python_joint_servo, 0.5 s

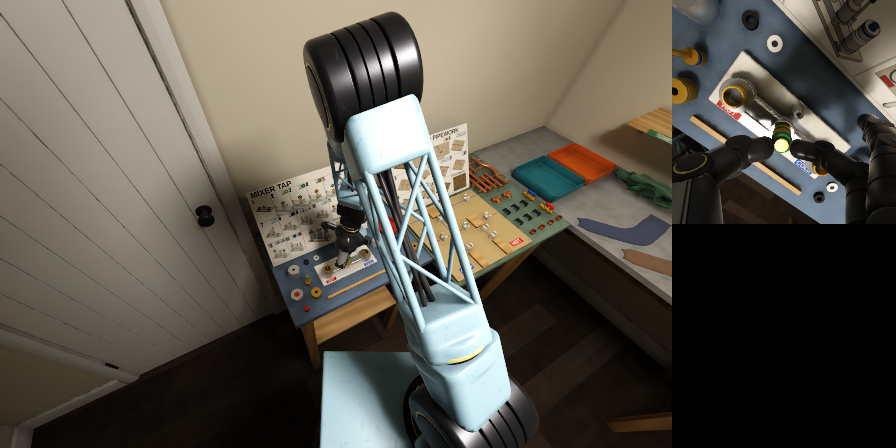R joints -34 39 -18 125 41 20 5, 556 171 68, 2 4 -100, 91 -41 1, 17, tips 0 -23 158, 30 96 176, 0 17 161, -30 95 176. Torso joints 581. Base. Camera 16 205 907, 64 1 -77, 1 -100 0
arm.servo_j([-0.586, 0.677, -0.315, 2.188, 0.714, 0.346, 0.079])
arm.gripper.move(0.017)
arm.move_thumb(0.000, -0.023, 0.158)
arm.move_index(0.030, 0.096, 0.176)
arm.move_middle(0.000, 0.017, 0.161)
arm.move_ring(-0.030, 0.095, 0.176)
torso.move(0.581)
base.move(0.000, 0.000, 0.000)

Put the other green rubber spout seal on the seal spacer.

arm.servo_j([-0.587, 0.677, -0.317, 2.189, 0.716, 0.346, 0.083])
arm.gripper.move(0.019)
arm.move_thumb(0.000, -0.024, 0.158)
arm.move_middle(0.000, 0.018, 0.161)
arm.move_ring(-0.030, 0.094, 0.176)
